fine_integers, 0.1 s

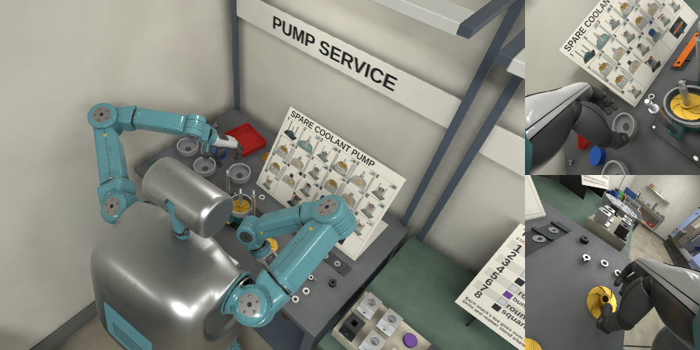R 313 -185 25, 14 -4 -99, -27 -96 0, 25, tips 17 19 107, 17 74 107, 6 43 74. L 509 187 168, -1 0 -100, -91 42 1, 48, tips 15 -16 125, 24 -79 126, 6 -80 125. Base. Camera -222 -476 1240, 53 37 -76, 60 -80 3
31273,-18502,2508,30870,-4208,2198,2469,1652,1913,10651,1650,7437,10737,635,4326,7413,50855,18688,16843,16935,-26416,-87,4833,1525,-1612,12461,2391,-7868,12555,603,-8022,12530,0,0,0

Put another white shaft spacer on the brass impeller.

31266,-18507,2493,30873,-4211,2195,2475,1617,1894,10669,1659,7453,10720,637,4321,7352,51404,16859,15243,14668,-27689,21,4426,1525,-2112,12360,2391,-7568,12455,603,-7722,12430,-7,-4,0
